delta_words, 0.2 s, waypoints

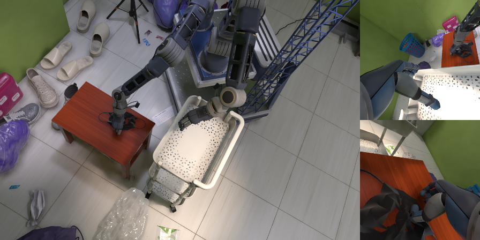R -81 1480 600, 0 100 0, -13 0 -99, 16, tips 14 19 91, 14 60 92, 5 37 63, -9 34 56. L 219 1051 475, 0 100 0, 96 0 28, 81, tips 13 10 103, 18 -89 104, 3 -89 105, -11 -90 102. Camera 1842, 14 90 41, 99 -16 0

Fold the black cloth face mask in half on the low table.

R down 11 near 1 tipaway 0 close 3t499501499i501494497m500500499r500500499
